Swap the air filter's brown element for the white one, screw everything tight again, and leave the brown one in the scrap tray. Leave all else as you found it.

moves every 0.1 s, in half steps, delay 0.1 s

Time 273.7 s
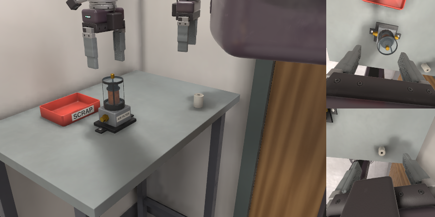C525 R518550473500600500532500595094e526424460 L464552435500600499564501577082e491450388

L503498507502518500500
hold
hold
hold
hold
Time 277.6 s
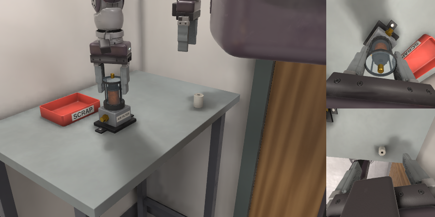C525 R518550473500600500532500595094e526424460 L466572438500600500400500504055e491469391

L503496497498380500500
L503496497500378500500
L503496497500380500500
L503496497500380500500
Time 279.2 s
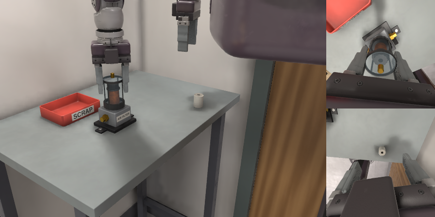C525 R518550473500600500532500595094e526424460 L466572437500600501597500523055e491468391

hold
L503496497498500500512
hold
hold
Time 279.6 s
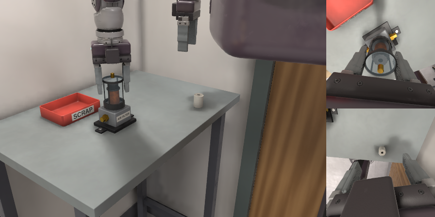C525 R518550473500600500532500595094e526424460 L467572438500600500597500525067e491468391

hold
L501500496500508500500
L501498496500544500500
L501498496500584500500
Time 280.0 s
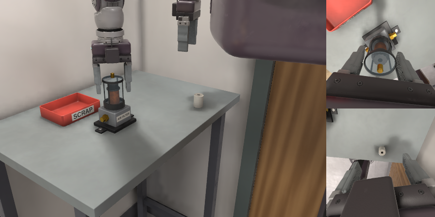C525 R518550473500600500532500595094e526424460 L467572437500600500598500519067e491468391

L500498498500602498500
L500498498500608498500
L500498498500606500500
L503498497502608500500
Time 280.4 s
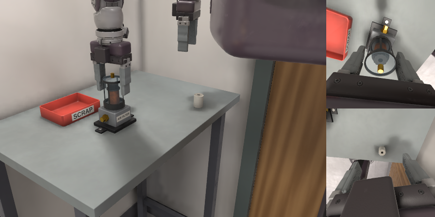C525 R518550473500600500532500595094e526424460 L466572437500600500585500447067e491469391

L503498497502608498500
L501498496500608498500
L500498498500608500500
L500498498500606500500
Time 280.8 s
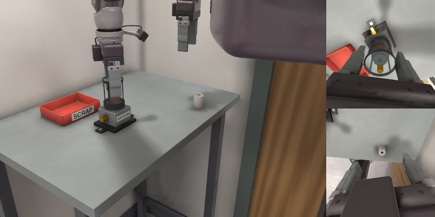C525 R518550473500600500532500595094e526424460 L467572437500600500521500402067e491468391

L503498497500606500500
L503498497500608500500
L502498498500608500500
L501498496500608500500
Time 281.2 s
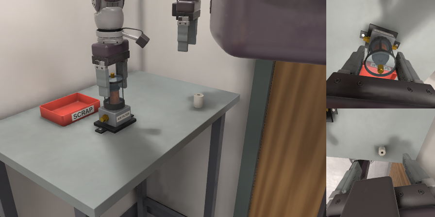C525 R518550473500600500532500595094e526424460 L467572437500600500445500417067e491468391

L501498496500606500500
L501498496500606498500
L500498498500608498500
L500498498500600500500
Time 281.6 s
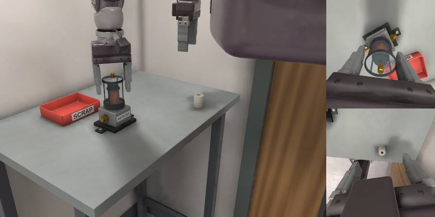C525 R518550473500600500532500595094e526424460 L467572437501600500402501481067e491469391

L502498498500562502500
L503496497500524500500
hold
L500498498
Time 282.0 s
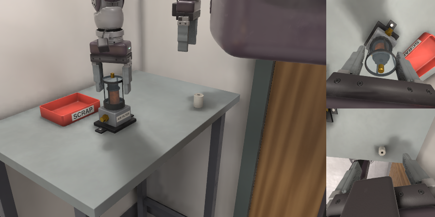C525 R518550473500600500532500595094e526424460 L467572437500600500402500520067e491469391

hold
hold
L501498496500500500460
L503498497500500500460
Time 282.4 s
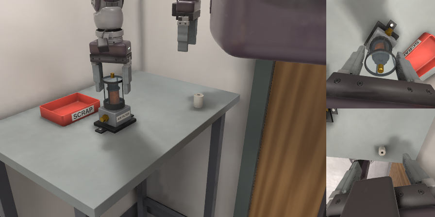C525 R518550473500600500532500595094e526424460 L467572437500600500402501519066e491469391

L503498497500500500460
L503498497500500500490
L503498497500492500490
L503498497500454502490
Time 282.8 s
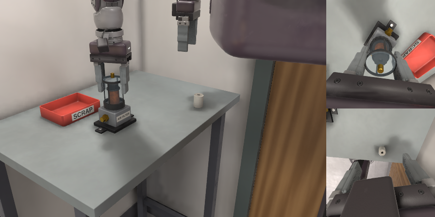C525 R518550473500600500532500595094e526424460 L466572437501600500402501519054e491469391

L503498497500416502500
L503498497500396502500
L501498496500394502500
L501498496500394502500
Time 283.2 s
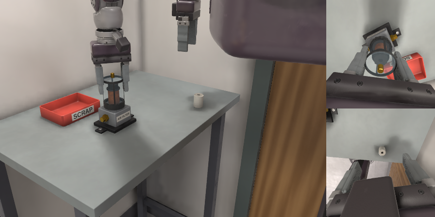C525 R518550473500600500532500595094e526424460 L467572437501600500409501459054e491469391

L501498496500392502500
L501498496500394502500
L501498496498394502500
L501498496498392502500
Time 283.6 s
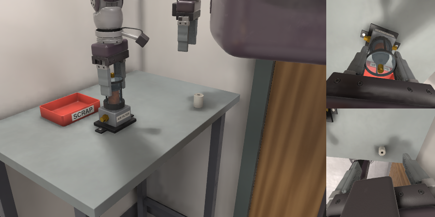C525 R518550473500600500532500595094e526424460 L467572438501600501465501406054e491468391

L501498496498392502500
L501498496498392502500
L501498496498392502500
L501498496498392502500
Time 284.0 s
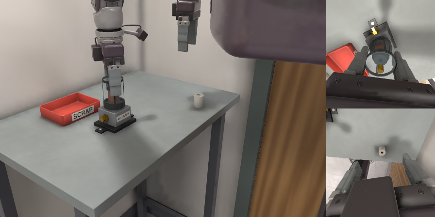C525 R518550473500600500532500595094e526424460 L467572438500600501543501410054e491468391

L501498496498392500500
L503498497498392500500
L503498497498392500500
L503498497498394500500
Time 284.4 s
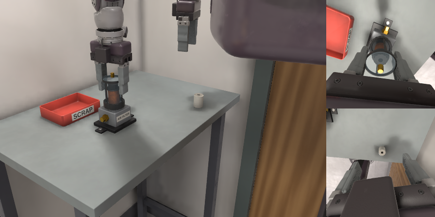C525 R518550473500600500532500595094e526424460 L466572438499600501595501468054e491468391

L503498497498400500500
L503498497498436498500
L503498497498476498500
hold
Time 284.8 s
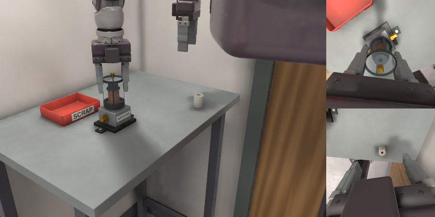C525 R518550473500600500532500595094e526424460 L466572438499600501597501525054e492468391

hold
L503498497498500498513
hold
hold
hold
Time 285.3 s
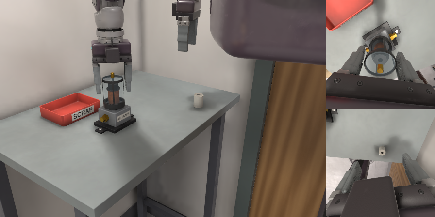C525 R518550473500600500532500595094e526424460 L467572438500600500597500525067e492468391

L501498496500508500500
L501498496500544500500
L501498496500584500500
L500498498500604500500
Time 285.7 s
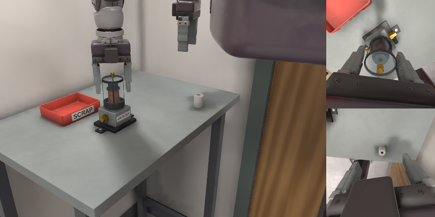C525 R518550473500600500532500595094e526424460 L467572437500600500599500512067e491469391

L502498498500606500500
L502498498500608498500
L501498496500608498500
L501498496500608500500
